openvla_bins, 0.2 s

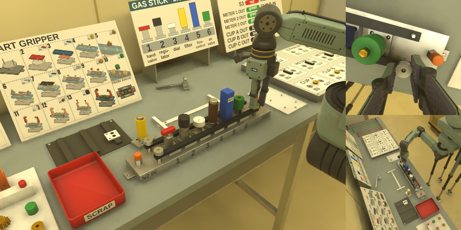R 255 -42 866, 3 84 55, 65 -44 62, 22. Base. Camera 526, -4 -84 -55

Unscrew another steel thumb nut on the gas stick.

128 128 128 130 184 164 68 128 128 128
